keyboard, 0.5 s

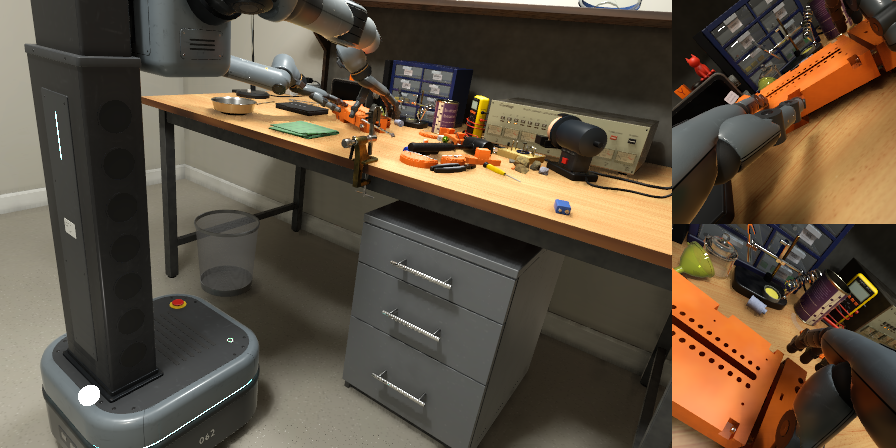R 145 247 1543, 2 100 0, 94 -2 34, 96, tips 17 -24 116, 30 118 116, 6 119 117, -19 119 114. L -21 290 1640, 23 97 12, -79 26 -56, 48, tips 72 -87 86, 34 -146 93, 6 -157 97, -22 -148 93. Camera 1044, 4 38 92, 99 -10 0

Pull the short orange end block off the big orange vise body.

R> d1 f7 thumb 0 3 1 index 0 -3 2 middle 0 -2 2 ring 0 -3 2 L> x15 middle 0 1 -1
